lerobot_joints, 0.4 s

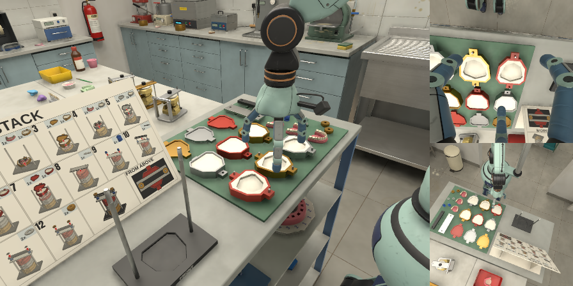R joints -23 -2 127 -4 48 -40, 304 133 139, -1 0 -100, 41 91 0, 132, tips 0 -74 146, 64 37 147, -64 37 147. Torso joints 280. Base. Camera 49 588 476, 59 -61 -53, -74 -67 -5
{"j1.pos": -23.4, "j2.pos": -1.5, "j3.pos": 126.8, "j4.pos": -3.6, "j5.pos": 48.1, "j6.pos": -40.0, "grip.pos": 93, "thumb_x.pos": 0.0, "thumb_y.pos": -74.3, "thumb_z.pos": 146.4, "index_x.pos": 64.0, "index_y.pos": 37.3, "index_z.pos": 146.9, "middle_x.pos": -64.0, "middle_y.pos": 37.3, "middle_z.pos": 146.9, "t1.pos": 280.0, "forward.pos": 0.0, "left.pos": 0.0, "turn_left.pos": 0.0}

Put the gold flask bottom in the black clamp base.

{"j1.pos": -10.8, "j2.pos": 3.1, "j3.pos": 128.2, "j4.pos": -2.1, "j5.pos": 41.1, "j6.pos": -48.2, "grip.pos": 93, "thumb_x.pos": 0.0, "thumb_y.pos": -75.0, "thumb_z.pos": 146.9, "index_x.pos": 64.4, "index_y.pos": 36.8, "index_z.pos": 146.4, "middle_x.pos": -64.3, "middle_y.pos": 36.8, "middle_z.pos": 146.4, "t1.pos": 280.0, "forward.pos": -0.2, "left.pos": 0.0, "turn_left.pos": 0.0}
